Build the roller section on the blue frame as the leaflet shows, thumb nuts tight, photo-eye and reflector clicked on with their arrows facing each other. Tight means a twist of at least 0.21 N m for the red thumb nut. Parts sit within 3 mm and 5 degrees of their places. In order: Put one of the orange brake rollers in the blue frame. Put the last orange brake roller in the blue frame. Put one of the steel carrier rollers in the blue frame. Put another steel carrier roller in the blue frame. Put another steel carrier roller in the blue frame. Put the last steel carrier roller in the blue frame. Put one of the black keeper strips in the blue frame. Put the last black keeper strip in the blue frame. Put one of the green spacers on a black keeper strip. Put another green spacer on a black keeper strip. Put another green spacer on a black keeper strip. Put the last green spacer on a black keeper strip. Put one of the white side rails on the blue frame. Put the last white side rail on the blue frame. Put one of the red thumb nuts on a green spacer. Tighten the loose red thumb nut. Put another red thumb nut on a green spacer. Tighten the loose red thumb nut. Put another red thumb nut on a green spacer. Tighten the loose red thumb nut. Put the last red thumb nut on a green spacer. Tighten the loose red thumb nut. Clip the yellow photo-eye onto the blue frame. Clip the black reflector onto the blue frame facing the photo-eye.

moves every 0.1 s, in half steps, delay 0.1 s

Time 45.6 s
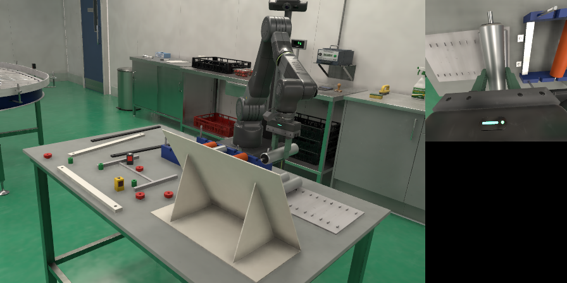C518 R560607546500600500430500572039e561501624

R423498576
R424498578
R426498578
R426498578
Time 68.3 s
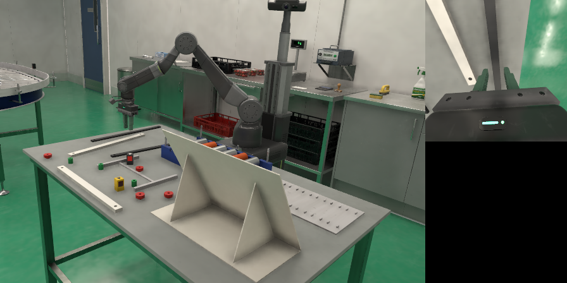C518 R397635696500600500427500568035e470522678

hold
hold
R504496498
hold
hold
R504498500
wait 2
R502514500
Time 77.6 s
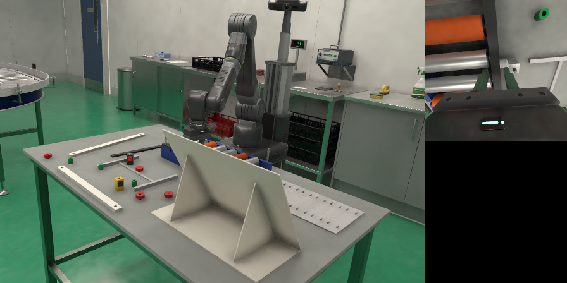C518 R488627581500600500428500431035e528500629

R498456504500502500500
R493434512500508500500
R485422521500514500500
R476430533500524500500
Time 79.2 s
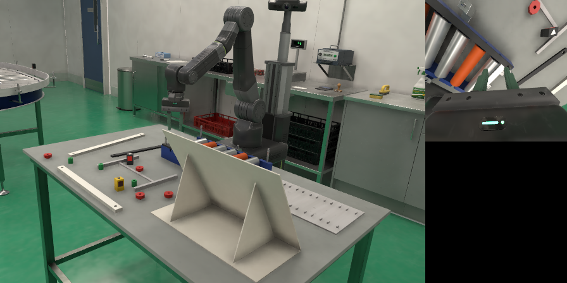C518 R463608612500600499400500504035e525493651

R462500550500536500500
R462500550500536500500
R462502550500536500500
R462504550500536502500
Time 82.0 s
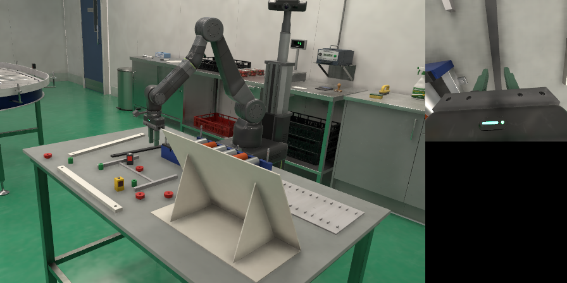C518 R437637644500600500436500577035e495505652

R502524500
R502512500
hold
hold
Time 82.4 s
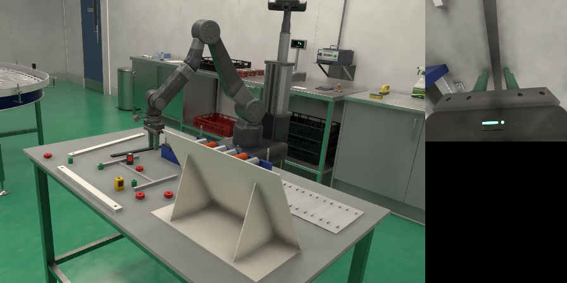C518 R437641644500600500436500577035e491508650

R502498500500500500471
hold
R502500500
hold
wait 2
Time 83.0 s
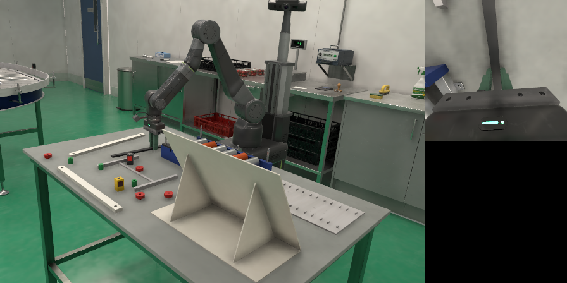C518 R437642644500600500436500577018e491508650

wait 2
R502478500
R504454500
R512424497500504500500
R522404495500510500500
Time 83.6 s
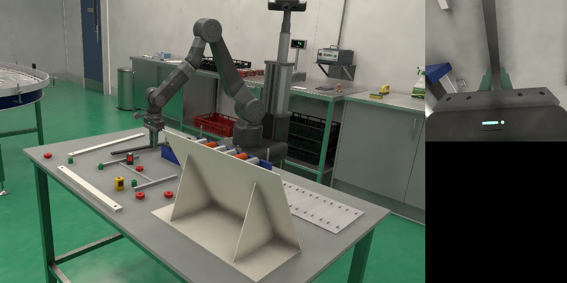C518 R437637644500600500436500577018e495505651

R538400490500518500500
R551408486500524500500
R565420481500530500500
R575436476500536498500
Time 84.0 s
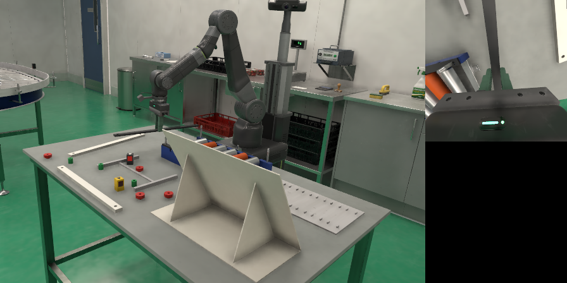C518 R445616641499600500446500584018e512496657

R579452476500536498500
R579464476500536498500
R579474476500538500500
R579480476500538500500
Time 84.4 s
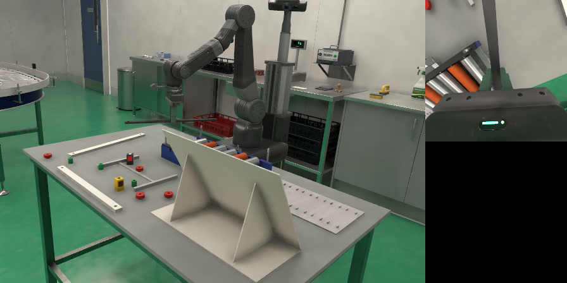C518 R461605636499600500471500596018e530490663

R579486478500538498500
R577490478498538498500
R577492476498536500500
R577492476500536500500
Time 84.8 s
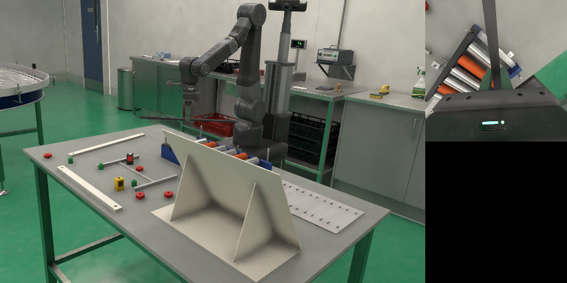C518 R478602632500600500501500600018e542488669

R577492476500538498500
R577494476498538498500
R577494476498536500500
R577492476500536500500
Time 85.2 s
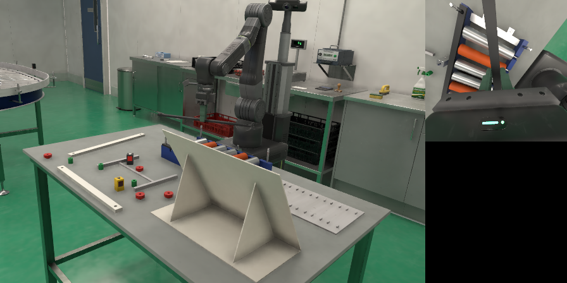C518 R495600626499600500529500596018e550487677

R579492476500538498500
R577494474498538498500
R575502474498536498500
R571512477500534498500
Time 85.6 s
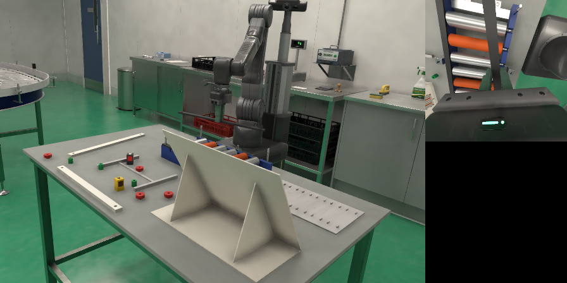C518 R512599621499600500555500584018e553488686

R557532481500528498500
R539550486500520498500
R522550491
R508540496
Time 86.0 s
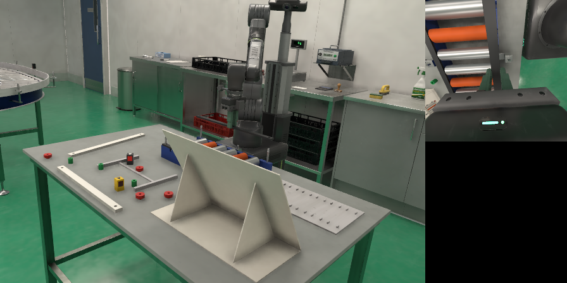C518 R525605618500600501571500570018e551487683

R500522500498502500500
hold
R500498502500500500500
hold
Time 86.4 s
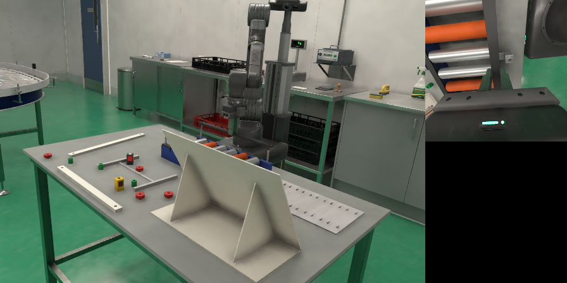C518 R526611617500600500573500569018e550487678

hold
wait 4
R498506500
R496512500498498502500
R496514502
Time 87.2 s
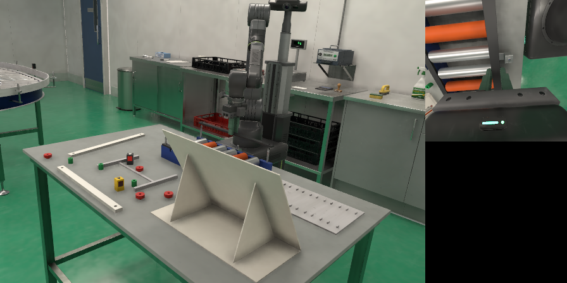C518 R526611617500600500572500569018e550487677

R498516502500500500500
R500520500
R500522500
R500522500
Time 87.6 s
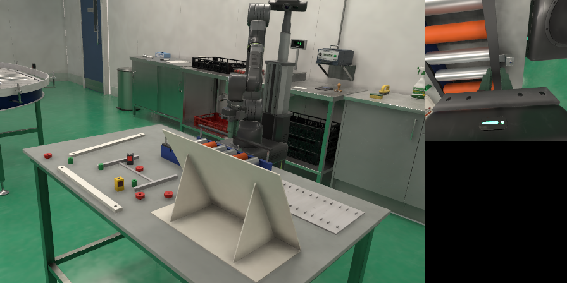C518 R525615617499600500572501569018e549487674

R498520500
hold
R500502502
hold
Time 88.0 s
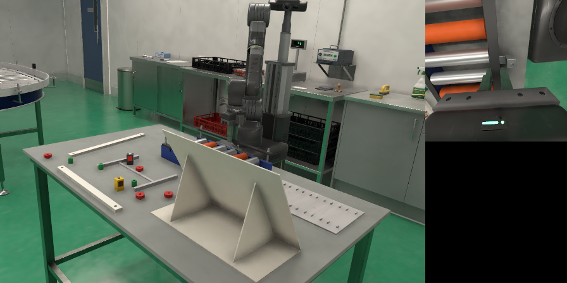C518 R525619617499600500572500569018e549487669

hold
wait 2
R498500500
R496502498
hold
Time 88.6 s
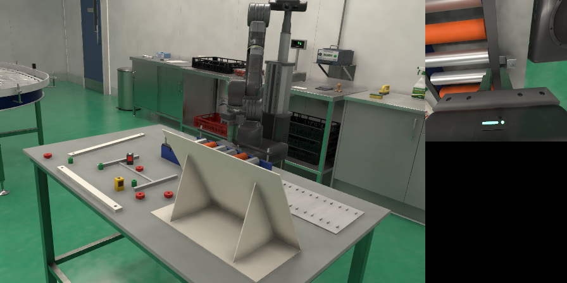C518 R525619617499600500572501569018e549487669

hold
R500498500
hold
R500508500
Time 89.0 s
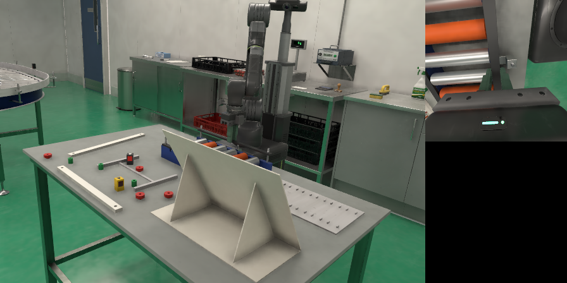C518 R525619617499600500572501569018e549487668

R500528500
R500538500
R500534500
R500522502498500500517
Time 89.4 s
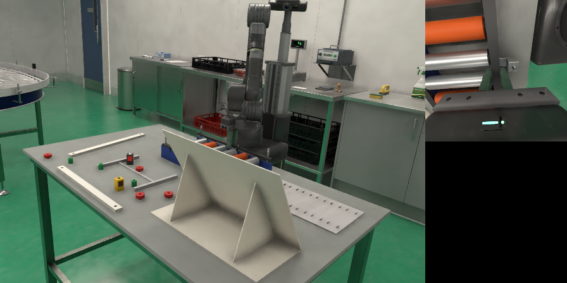C518 R525625617499600500572500569018e548488662

R500510502
hold
hold
hold
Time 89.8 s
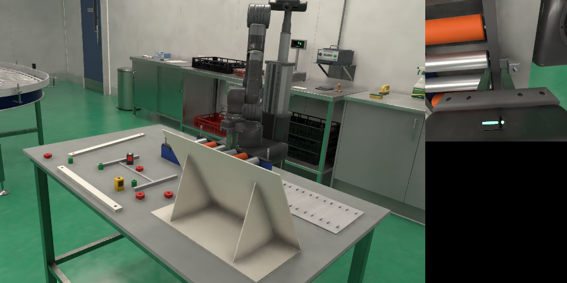C518 R525628617499600499572501569034e547489658

hold
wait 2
R498482500
R496466496
R483460487
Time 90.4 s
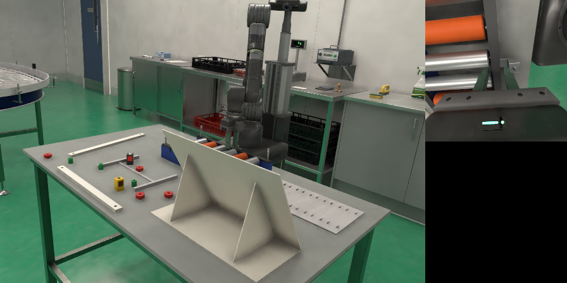C518 R525625617499600499572501569035e548488660

R467466472
R444480455
R427496441
R419504434
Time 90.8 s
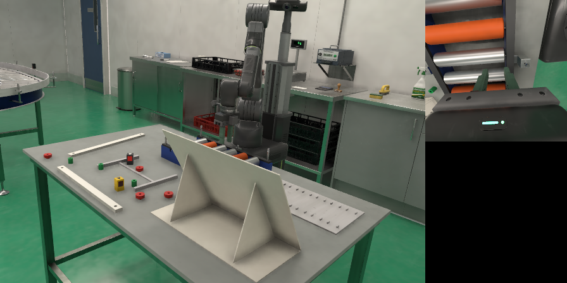C518 R516619609500600499572501569035e546488662

R419504434
R419504434
R421506434
R421506434
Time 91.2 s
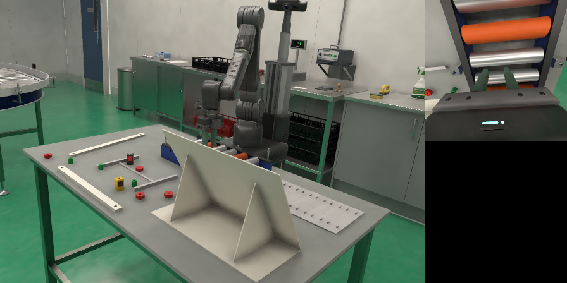C518 R500620596500600499572501569035e538492646

R419504436
R419504436
R421504436500500500500
R421504436
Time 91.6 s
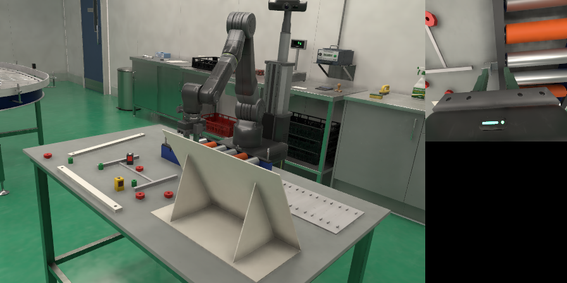C518 R480621580500600500572500569035e527499632

R421504436
R421504436
R421504436
R421504436
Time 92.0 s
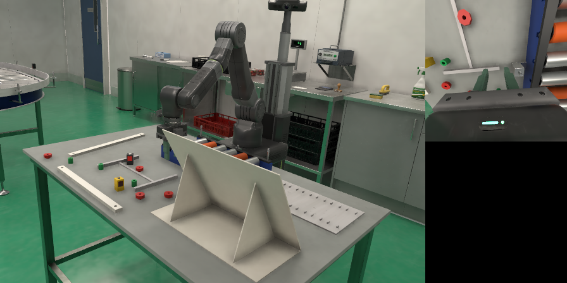C518 R463622565500600500572500569035e516508621

R421504436
R421504436
R423506438
R429514445
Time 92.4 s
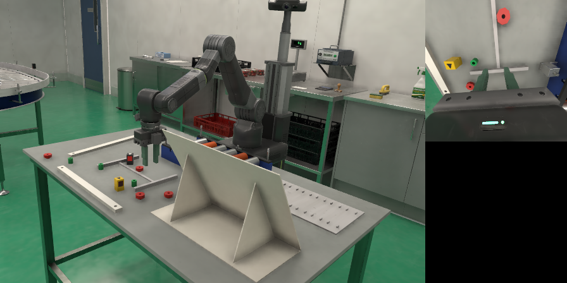C518 R445624550500600500572500569035e506522610

R442522455
R465528472
R485528489
R496518498
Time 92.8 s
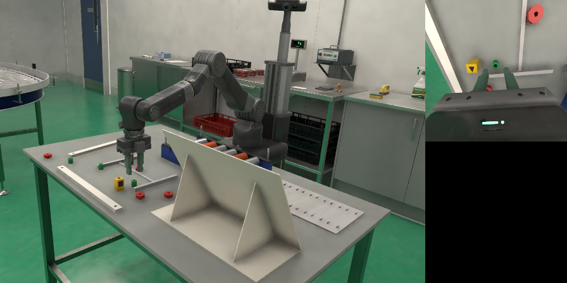C518 R434629542500600500572500569035e497536602

R500512500
hold
R502500502
hold
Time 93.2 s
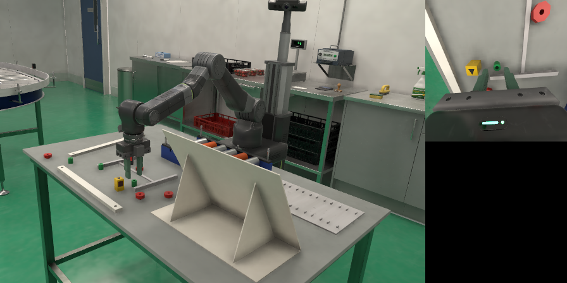C518 R434632541500600500572500569035e496538601

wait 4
R502496504
hold
hold
hold
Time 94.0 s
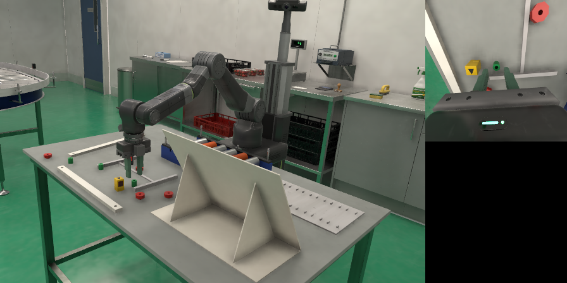C518 R434631542500600500572500569035e497537601

R502510502
R502522504
R500534504502500500500
R500536504
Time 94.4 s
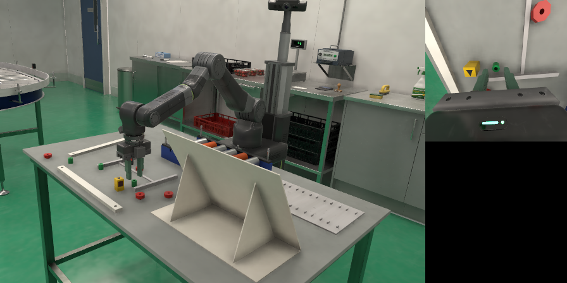C518 R435634542500600500572500569035e496538601

R502530502
R502518502
R500508502
hold
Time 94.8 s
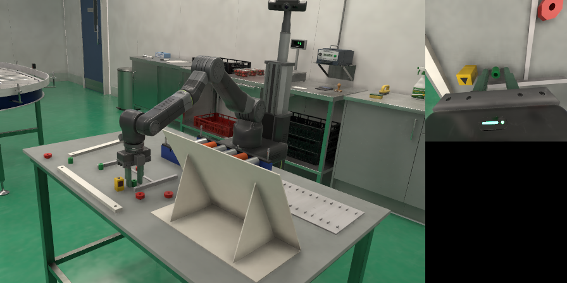C518 R435640542500600501572500569035e495541599

hold
R502498502500500500471
hold
hold
R500498502
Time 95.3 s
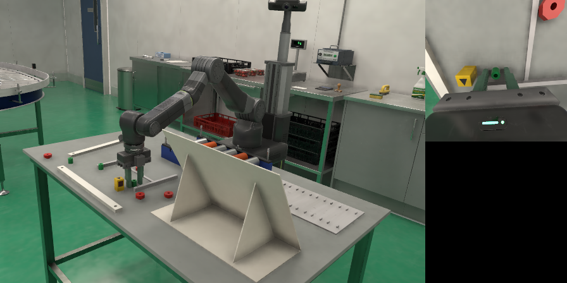C518 R435641542500600501572500569033e495542599

hold
hold
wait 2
R502480502
R506460502
